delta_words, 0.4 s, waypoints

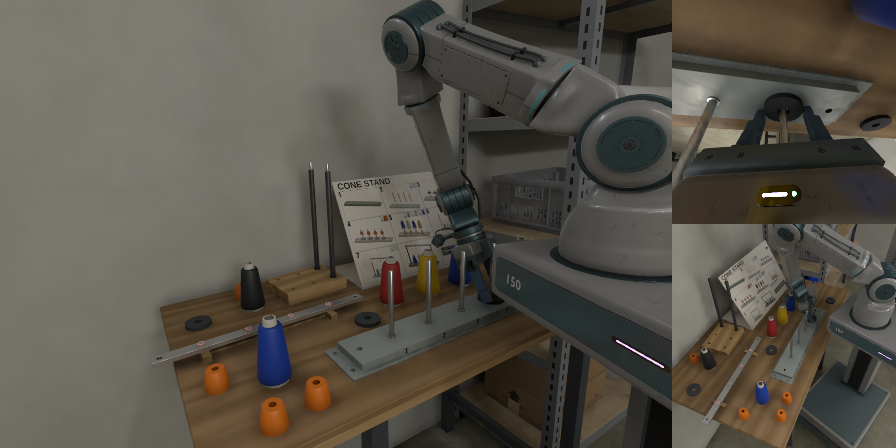R 328 354 766, 30 90 -31, 71 1 70, 55. Base. Camera 392, -1 23 97, 100 5 0

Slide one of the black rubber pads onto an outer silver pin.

R down 2 tipaway 0 open 21 B500500500
